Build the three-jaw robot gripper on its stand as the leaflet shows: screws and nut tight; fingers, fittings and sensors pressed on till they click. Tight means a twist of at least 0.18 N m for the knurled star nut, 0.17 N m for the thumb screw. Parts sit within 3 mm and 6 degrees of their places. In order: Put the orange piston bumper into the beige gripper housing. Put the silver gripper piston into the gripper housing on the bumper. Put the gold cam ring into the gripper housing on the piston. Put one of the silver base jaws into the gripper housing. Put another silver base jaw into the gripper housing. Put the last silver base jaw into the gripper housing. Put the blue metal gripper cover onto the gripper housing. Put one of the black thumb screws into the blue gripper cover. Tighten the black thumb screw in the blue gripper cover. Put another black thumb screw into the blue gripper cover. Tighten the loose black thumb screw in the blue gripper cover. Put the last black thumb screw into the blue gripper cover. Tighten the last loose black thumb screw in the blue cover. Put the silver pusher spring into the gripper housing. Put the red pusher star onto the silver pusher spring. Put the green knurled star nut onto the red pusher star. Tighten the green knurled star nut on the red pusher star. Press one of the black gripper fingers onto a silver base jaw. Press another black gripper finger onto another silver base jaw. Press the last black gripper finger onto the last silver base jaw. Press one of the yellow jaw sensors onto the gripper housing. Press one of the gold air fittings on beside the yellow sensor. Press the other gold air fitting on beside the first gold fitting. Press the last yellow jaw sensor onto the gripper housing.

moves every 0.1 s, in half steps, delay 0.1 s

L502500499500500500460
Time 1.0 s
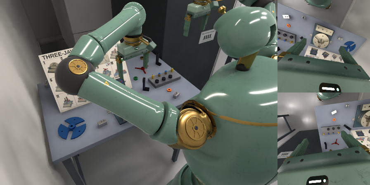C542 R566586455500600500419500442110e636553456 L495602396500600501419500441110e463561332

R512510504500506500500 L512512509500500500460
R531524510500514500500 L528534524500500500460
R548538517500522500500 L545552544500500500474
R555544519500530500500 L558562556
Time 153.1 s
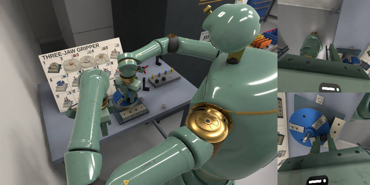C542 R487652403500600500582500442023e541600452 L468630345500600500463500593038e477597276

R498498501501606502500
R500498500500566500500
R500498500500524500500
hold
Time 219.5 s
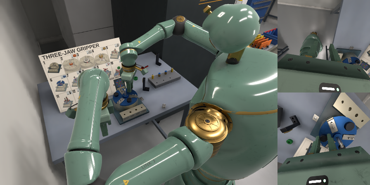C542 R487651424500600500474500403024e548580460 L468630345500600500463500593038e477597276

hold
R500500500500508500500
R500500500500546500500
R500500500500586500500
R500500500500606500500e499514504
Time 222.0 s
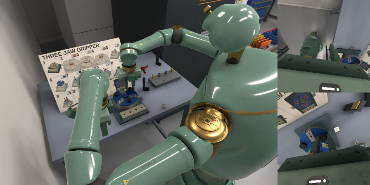C542 R488652424500600500598500520024e548593464 L468630345500600500463500593038e477597276

R499498498500610500500
R499498498500610500500
R499498498500612500500
R499498498501612502500e499528498
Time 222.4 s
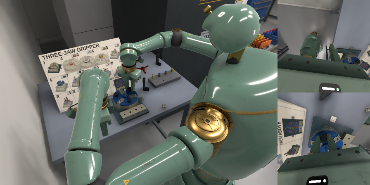C542 R488652424500600500581500441024e548597464 L468630345500600500463500593038e477597276

R499498498501604502500
R499498498501566502500
hold
hold
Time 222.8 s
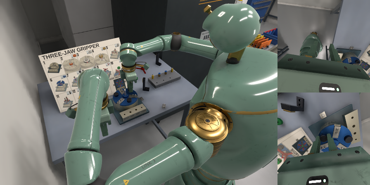C542 R488652424500600500525500403024e548602464 L468630345500600500463500593038e477597276

hold
R499498498500454500515
R499498498500406500508
R500498500500388500500
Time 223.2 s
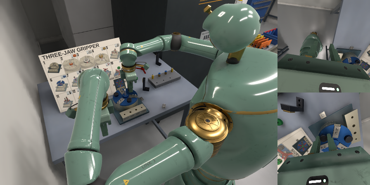C542 R488652424501600500535500406035e548601463 L468630345500600500463500593038e477597276

R502498499500388500500
R502498499500386500500
R502500499500386500500
R500500500500388500500
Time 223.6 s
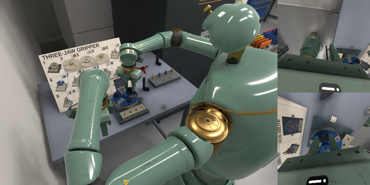C542 R487652424500600500593500463032e548596464 L468630345500600500463500593038e477597276

R501498502500388500500
R502498499500388500500
R502498499500388500500
R502500499499388498500
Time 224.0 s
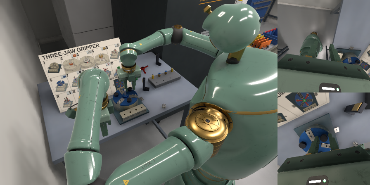C542 R487652424500600501590500544032e548592463 L468630345500600500463500593038e477597276

R500498500499386498500
R500498500500386500500
R502498499498388501500
R502500499498388501500
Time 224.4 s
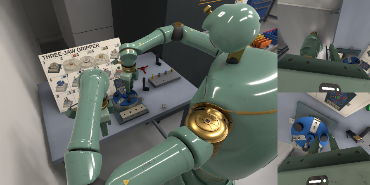C542 R487652424500600501528499596032e548588463 L468630345500600500463500593038e477597276

R503500501500388500500
R500498500500388500500
R500498500500388500500
R500500500500388500500
